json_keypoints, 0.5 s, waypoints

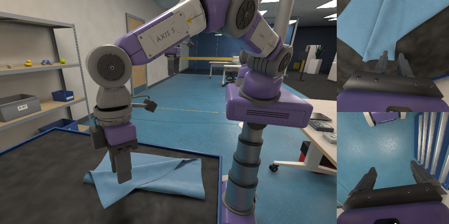R 428 35 1170, 0 0 -100, 0 100 0, 94. L 378 638 1028, -1 0 -100, -78 62 0, 30. Camera 192 892 1277, 28 -90 -35, -95 -30 0
{"right": {"points": [428.2, 34.5, 1289.6, 428.3, -22.5, 1169.6, 428.2, 91.5, 1169.6]}, "left": {"points": [378.6, 638.6, 1147.5, 358.6, 653.7, 1027.6, 397.3, 622.7, 1027.5]}}

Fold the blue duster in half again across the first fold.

{"right": {"points": [428.1, 34.2, 1289.7, 428.2, -22.8, 1169.7, 428.1, 91.2, 1169.7]}, "left": {"points": [389.3, 654.8, 1140.2, 368.6, 668.0, 1020.2, 410.2, 640.9, 1020.3]}}
